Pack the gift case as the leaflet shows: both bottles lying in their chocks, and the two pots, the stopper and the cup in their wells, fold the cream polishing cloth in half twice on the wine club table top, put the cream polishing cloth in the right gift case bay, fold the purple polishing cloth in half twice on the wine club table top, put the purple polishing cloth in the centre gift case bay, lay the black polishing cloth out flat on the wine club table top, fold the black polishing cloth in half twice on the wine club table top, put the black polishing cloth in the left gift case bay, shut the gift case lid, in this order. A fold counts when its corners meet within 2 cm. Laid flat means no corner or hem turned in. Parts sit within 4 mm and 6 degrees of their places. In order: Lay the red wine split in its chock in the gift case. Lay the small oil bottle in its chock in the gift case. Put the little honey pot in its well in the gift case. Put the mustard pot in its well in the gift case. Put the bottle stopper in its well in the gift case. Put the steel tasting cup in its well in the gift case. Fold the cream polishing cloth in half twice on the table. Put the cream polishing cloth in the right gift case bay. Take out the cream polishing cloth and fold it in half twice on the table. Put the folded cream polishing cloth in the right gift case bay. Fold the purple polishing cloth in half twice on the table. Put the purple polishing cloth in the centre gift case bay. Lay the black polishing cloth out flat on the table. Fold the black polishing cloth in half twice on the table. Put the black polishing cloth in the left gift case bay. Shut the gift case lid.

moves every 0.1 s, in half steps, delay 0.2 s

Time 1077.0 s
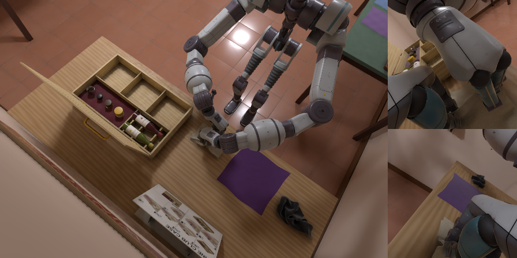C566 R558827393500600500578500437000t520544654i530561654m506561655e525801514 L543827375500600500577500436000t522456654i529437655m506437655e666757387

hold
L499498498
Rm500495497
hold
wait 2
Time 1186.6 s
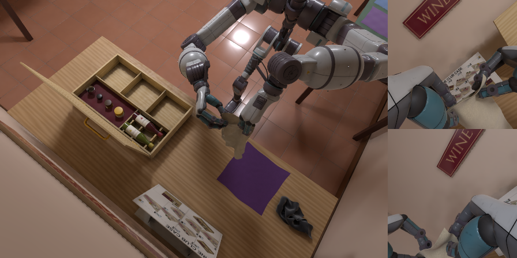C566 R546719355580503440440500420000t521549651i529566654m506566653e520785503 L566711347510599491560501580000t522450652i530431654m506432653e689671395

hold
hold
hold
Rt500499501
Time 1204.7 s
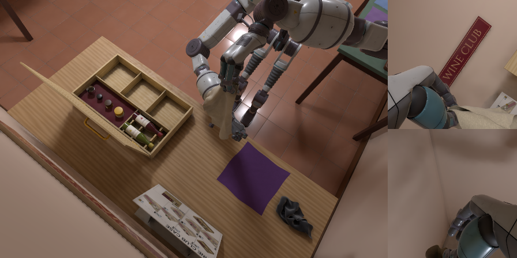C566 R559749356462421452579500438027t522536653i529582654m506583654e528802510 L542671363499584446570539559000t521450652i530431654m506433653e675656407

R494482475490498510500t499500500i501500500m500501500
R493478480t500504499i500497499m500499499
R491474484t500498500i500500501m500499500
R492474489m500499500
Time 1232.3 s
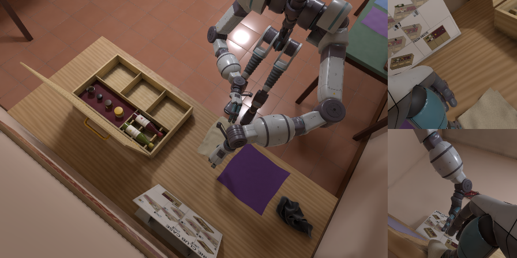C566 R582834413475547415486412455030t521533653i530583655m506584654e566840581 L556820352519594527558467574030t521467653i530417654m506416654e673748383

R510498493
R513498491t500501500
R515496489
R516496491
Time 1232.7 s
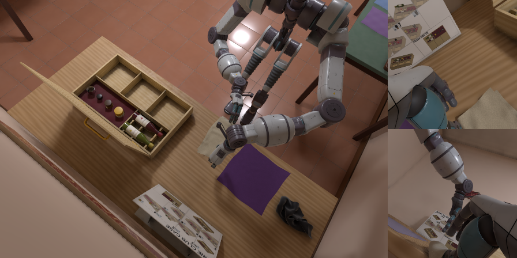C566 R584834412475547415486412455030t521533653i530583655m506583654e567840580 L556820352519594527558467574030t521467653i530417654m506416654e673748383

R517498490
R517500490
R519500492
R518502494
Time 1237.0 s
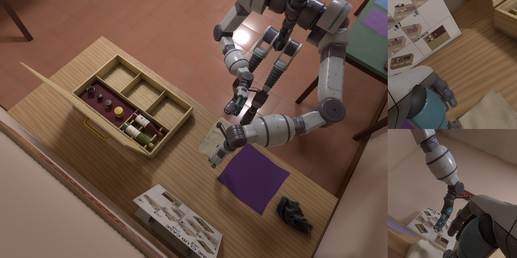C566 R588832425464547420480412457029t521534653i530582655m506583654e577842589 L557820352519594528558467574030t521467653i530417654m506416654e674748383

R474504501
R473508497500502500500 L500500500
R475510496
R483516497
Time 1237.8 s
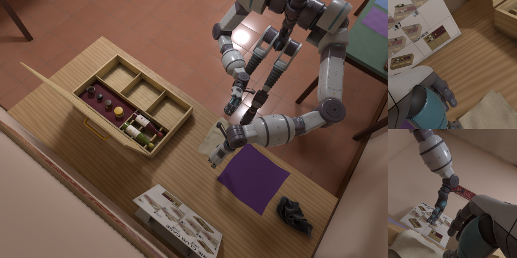C566 R579836426460547421478412458029t521534653i530582655m506583654e576841591 L557820352519594527558467574030t521467653i530417654m506416654e674748383

R499516498
R499506498
hold
hold
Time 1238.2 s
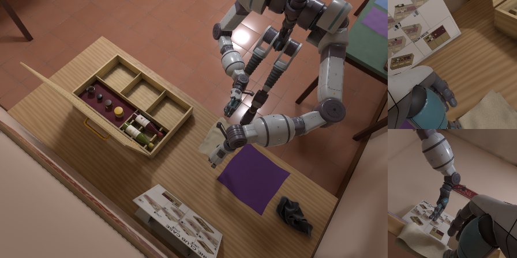C566 R579840425460547421478412458029t521534653i530582655m506583654e576841591 L557820352519594527558467574030t521467653i530417654m506416654e674748383

hold
R501500502t500499500i500501500m500501500 L501498512498502501500t500501500i500499500m500499500
R504502505 L503496525498506504500i500498500
R504502509t500498500i500502500m500502500 L504494536495510506500t500503500i500497500m500498500
R505502511i500501500m500501500 L506494543493510507500t501502500i500499500m500499500
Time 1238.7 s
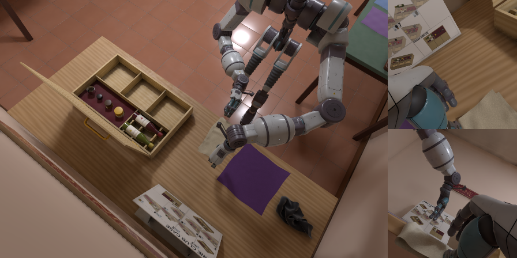C566 R579841425460547421478412458029t521534653i530583655m506583654e576841591 L557820353519594527558467574031t521467653i530417654m506416654e674748383

R505502511t500497500i500502500m500502500 L506494545495510506500t501503500i500497500m500497500
R508502511t500499500i500501500m500501500 L504496546495512506500i500499500m500499500e529498496
R507502510t500497500i500503500m500503500e496496508 L504498546496512508500t500504500i500496500m500496500e528496497
R505502511t500499500i500501500m500501500 L507498547496512508500t500501500i500499500m500499500
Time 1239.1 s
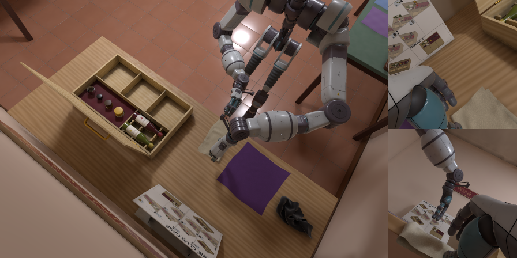C566 R580841427460547421478412458033t521531653i530584655m506584654e576841593 L558819361516596522565473571035t521470653i530415654m505414654e680749382

R505502511t500497500i500503500m500503500 L507494547496512508500t500504500i500496500m500496500
R507504513t501499500i500501500m500501500 L508496549495512506500t500501500i500499500m500499500
R505500511t501496500i500504500m500504500 L508498549495510506500t500504500i500496500m500496500
R505500511t500499500i500501500m500501500 L505500548495510506500t500501500i500499500m500499500
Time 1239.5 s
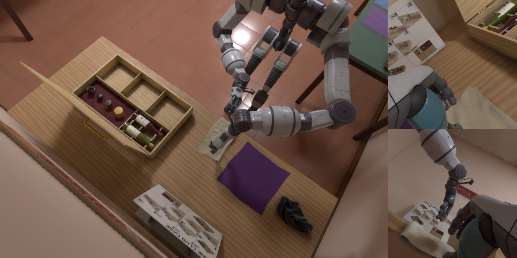C566 R581842430460547421478412458037t521529653i530587655m506587654e576840595 L558818370513598516572480566041t521472653i530412654m505411654e686749382

R505504511t500496500i500504500m500504500 L504506546496510508500t500504500i500496500m500496500
R504506509t500499500i500501500m500501500 L502510548497510507500t500501500i500499500m500499500
R503506508t500496500i500504500m500504500 L502518548497510507500t500504500i500496500m500496500e511508502
R503506508t500499500i500501500m500501500 L501522546496510505500t500501500i500499500m500499500
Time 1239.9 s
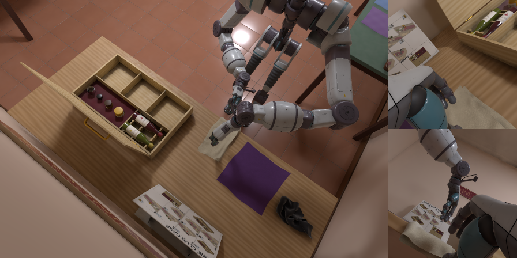C566 R583842432460547421478412458042t521527653i530589655m506590654e576839597 L559818380509599511578486561047t521475653i530408655m505408654e691751382

R503508508t500496500i500504500m500503500 L501526546498508504500t500504500i500497500m500497500
R503508508t500499500i500500499m500501500 L502530548499508506500t500501500i500499500m500499500
R503506508t500496500i500503500m500504500 L502528548497508507500t500504500i500497500m500497500
R503506508t500499500i500501500m500501500 L505528548497510507500t500501500i500499500m500499500
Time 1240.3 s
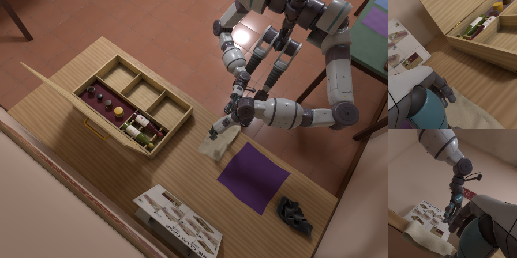C566 R583843434460547421478412458048t521524653i530592655m506592655e576839598 L560822389506599508582491556052t521478653i530406655m505406654e693753383

R503506508t500496500i500504500m500504500 L504528546499508506500t500504500i500497500m500497500
R501506509t500499500i500501500m500501500 L503528545499508506500t500501500i500499500m500499500
R501508509t500496500i500504500m500504500 L502528548497508507500t500504500i500497500m501497500e504518505
R501508509t500499500i500501500m501500500 L501526546496508505500t501501500i500499500m501499500
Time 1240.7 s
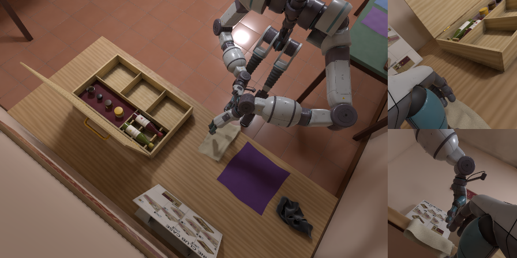C566 R584845435460547421478412458053t521521653i530595655m506595655e576838599 L560828399501600507586495551057t521481653i530403655m505403655e695758384

R502506506t500495500i500504500m500503500 L502520538498508504500t501503500i500497500m500498500
R502502503i500503500m500503500 L500512524500506503500
L501506512
R501500502 Lm500499500
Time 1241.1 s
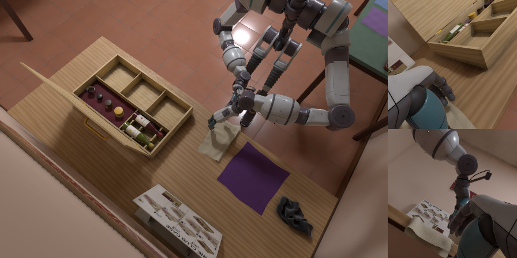C566 R584846437460547421478412458059t521519653i530598655m506598655e576838601 L560833408498600504589499546062t521483653i530401655m506401655e695762385

hold
hold
hold
hold
L499500498
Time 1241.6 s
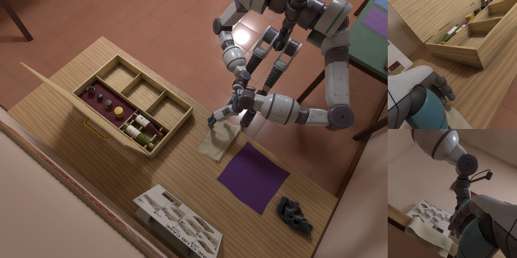C566 R584846437460547421478412458065t521515653i530600655m506601655e576838601 L560834409498600505589500545065t522485653i530399655m506400655e695763385

hold
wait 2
L500508500
L500518500
L500526500
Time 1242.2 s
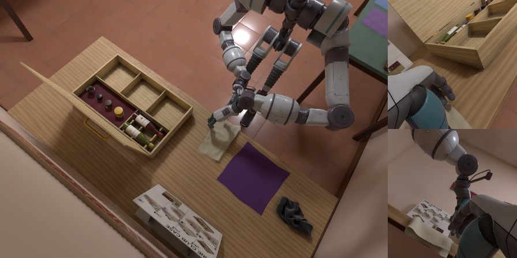C566 R584846437460547421478412458065t521515653i530600655m506601655e576838601 L560834409498600505589500545065t522485653i530399655m506400655e695763385

L498528501
L498524501
L500514500
L502506499
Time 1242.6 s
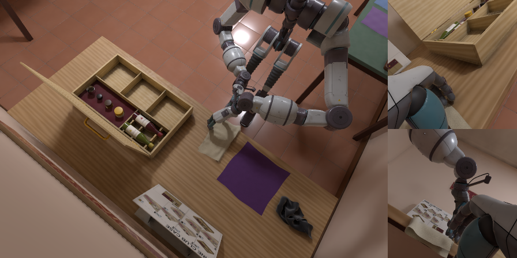C566 R584846437460547421478412458065t521515653i530600655m506601655e576838601 L560839409498600505589500545065t522485653i530399655m506400655e695766386

L502506499
L500504500
hold
Lt499500500
hold
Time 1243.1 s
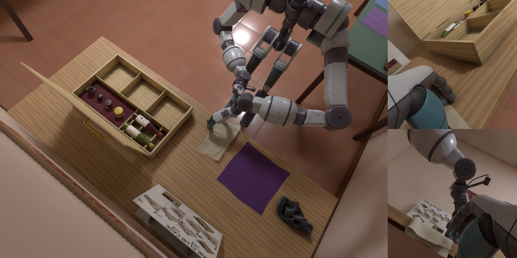C566 R585846437460547421478412458065t521515653i530600655m506601655e576838601 L560840409497600504589500545065t522485653i530399655m506400654e695767386

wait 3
Lt499499500
hold
hold
L503504500500498500500t500501500i500498500m500497500
Lt500502500m500497501
L502504503500496500500t500504500i499497500m500495501
L502504503500496500500
L502504503500496500500t500505500i500498500m500495500
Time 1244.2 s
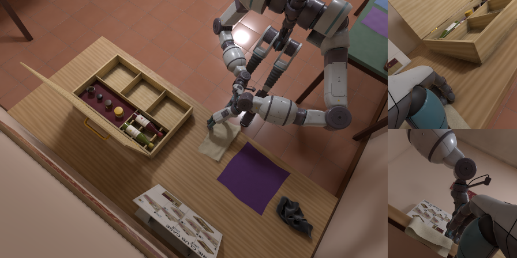C566 R584846437460547421478412458065t521515653i530600655m506601655e576838601 L560840409497600504589500546066t521485653i530398655m506398654e695767386

L502504503502496499500t500505500i500498500m501495500
L502504503502494499500t500505500i500498500m500494500
L502504503t501505500i500497500m500494500
L502504503500496500500t501502500
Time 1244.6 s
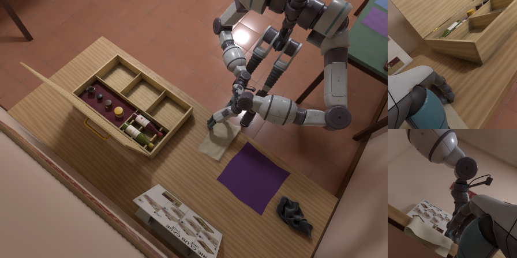C566 R585846437460547421478412458065t521515653i530600655m506601655e576838601 L561840410497600504587501549073t521489653i530396655m506395654e695768387

hold
Lt500499500m500497501
hold
Lt500499500
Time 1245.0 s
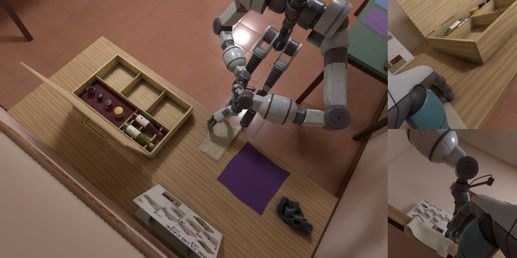C566 R585846437460547421478412458065t521515653i530600655m506601655e576838601 L561840411497600504586501551080t521493653i530393655m506391654e695769387

Lt500499500m500498501
hold
Lm500499501
hold
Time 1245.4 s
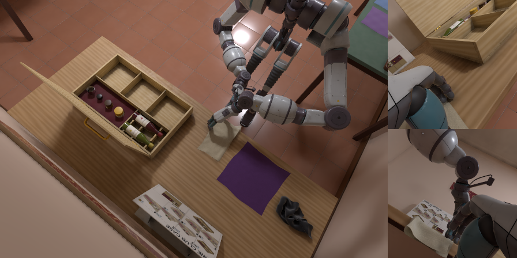C566 R584846437460547421478412458065t521515653i530600655m506601655e576838601 L561840411496600504586501551079t521492653i530393655m506392655e695769387

hold
L500498500500500500500
L500490500502500499500t500499500m500501500
L500478500i500501500
L508470497501502502500t500496500i500503500m500501499
L518466494499502506500t500491500i500506500m500502499
L532472489497500510500t500499500i500501500m500501500
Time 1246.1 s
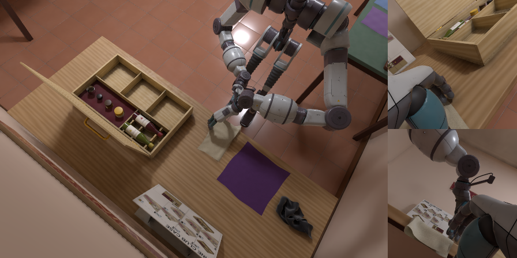C566 R584846437460547421478412458065t521515653i530600655m506601655e576838601 L561837411497600504586501551078t522491653i530393655m506392655e695768387

L539478486496500515500t500501500m500502500
L547484483497500517500e578494506
L549484482497500517500t500501500m500502500e580492509
L549486482496502515500e581494513
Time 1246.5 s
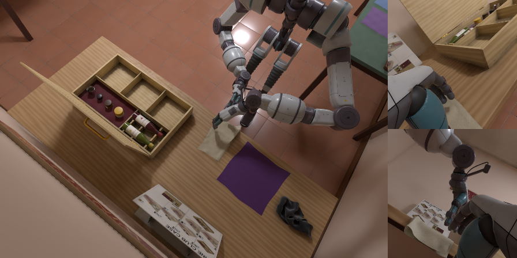C566 R584846437460547421478412458065t521515653i530600655m506601655e576838601 L567831408489599502586509551073t521488653i530396655m506394654e705766387

L547488483494502516500i500501500e579496517
L547486483496500518500m500501500
L549488487497500517500t500499500m500501500
L551488485497502517500i500501500
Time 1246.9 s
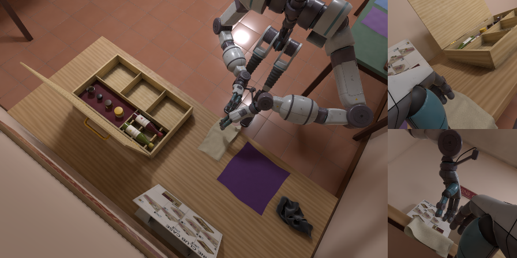C566 R584846437460547421478412458065t521515653i530600655m506601655e576838601 L577828404477597499584521549073t521488653i530395655m506395654e721765389

L549490487496502518500
L546494492493500517500
L542500500491498519500
L539508509490498520500
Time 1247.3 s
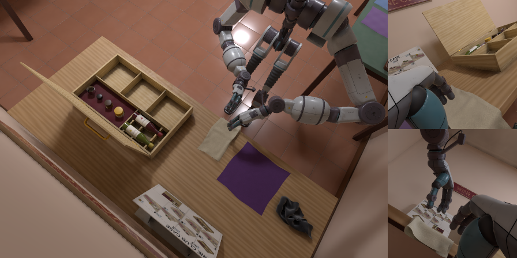C566 R584846437460547421478412458065t521515653i530600655m506601655e576838601 L586825401465594496582532548071t521488653i530396655m506396654e737764394

L538514515487496519500e554526537
L537516518485496521500
L534516517485496521500
L537518518487498519500
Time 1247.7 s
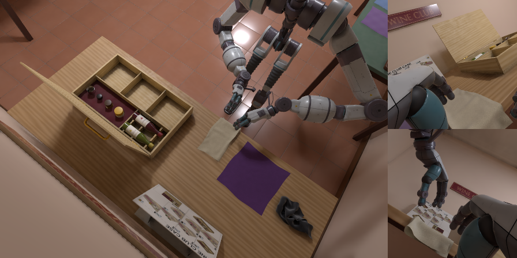C566 R584846437460547421478412458065t521515653i530600655m506601655e576838601 L594826403453588488575547546071t521488653i530396655m506396654e750768402

L537516518487498519500
L539516516487496519500
L534516517487496519500
L525514514490498517500
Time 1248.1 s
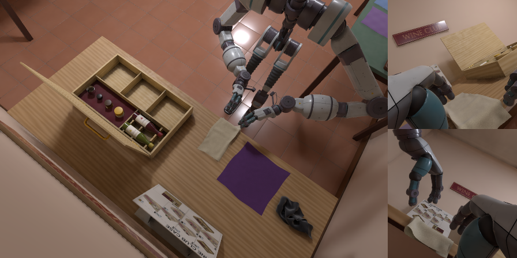C566 R584846437460547421478412458065t521515653i530600655m506601655e576838601 L601829406442579479567561542071t521488653i530397655m506396654e760773410

L516510508493500510500
L508506504496500505500
hold
hold
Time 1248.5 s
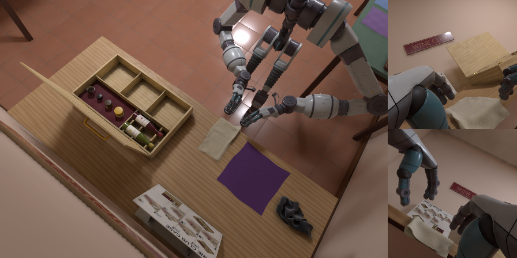C566 R584846437460547421478412458065t521515653i530600655m506601655e576838601 L606831408435572473561569539071t521488653i530397655m506396654e766777417

hold
R498502497499498498500t501499500i500501500m500501500 L498506501498498504500
R495502494498496497500 L496514505499496508500t500502500i500498500m500498500
R494502492496492495500t500497500i500503500m500503500 L493522510498496514500
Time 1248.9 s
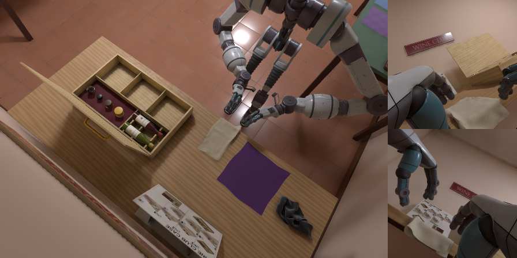C566 R584846437460547421478412458065t521515653i530600655m506601655e576838601 L606831408435571473560570539071t521488653i530397655m506396654e766777418

R493500490495490494500t500499500i500501500m500501500 L489526513496496515500e487542517
R490500490495490494500t500496500i500504500m500503500 L491530514496496515500t500502500i500498500m500498500
R489500488496490491500t500499500i500501500m500501500 L489530513497494517500m500499500
R490502490496490491500t500496500i500504500m500504500 L491530511497494517500t500502500i500498500m500498500
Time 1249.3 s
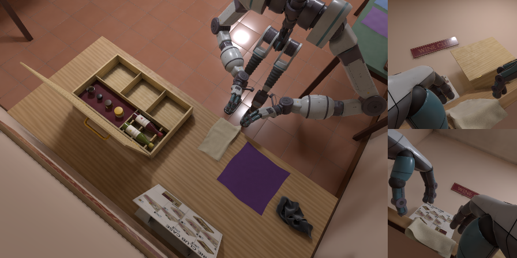C566 R583846435467546418477411459069t521514653i530602655m506603655e573837600 L604835410429564470552576539074t521489653i530395655m506394654e765784421

R492502489494490492500t500499500i500501500m500501500 L492532513497496517500
R489504488495490494500t500496500i500504500m500504500 L491530514496496518500t500503500i500498500m500497500
R489504488497490492500t500498500i500501500m500501500 L491530514496494518500t500502500i500499500m500499500
R489502488496490491500t500495500i500504500m500504500 L490528510496494515500t500503500i500497500m500497500
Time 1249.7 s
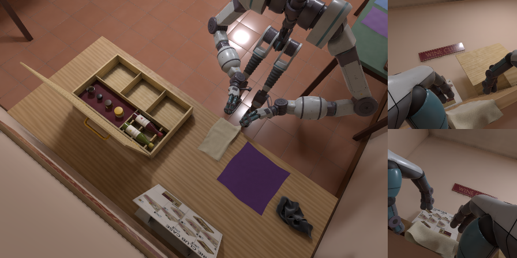C566 R582847433475545414475411461074t521511653i530605655m506606655e567835599 L602841413423555466542582539078t521491653i530393655m506393654e762793425

R488502487494490492500t500498500i500501500m500501500 L489526505496496515500t500501500i500499500m500499500
R486504483495492494500t500496500i500504500m500504500 L486520498497496512500t500502500i500498500m500498500
R482502478t500498500 L483516490499498508500
R481502474499498498500 L479510481
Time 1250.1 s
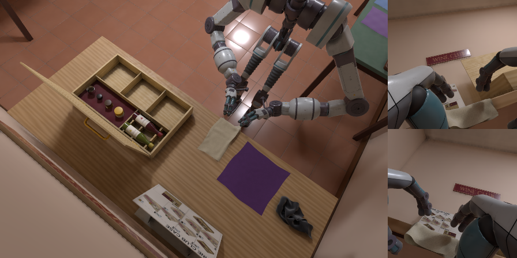C566 R580847430484543411473412462081t521507653i530608655m506608655e561834597 L600846414419544462530588537083t521493653i530391655m506390654e758802430

R479502471 L479508474i500499500e477506489
R477502468 L476502470e478504486
R475502469t500499500 L478502469t500501500i500499500m500499500e479504488
R476504470 L479502471
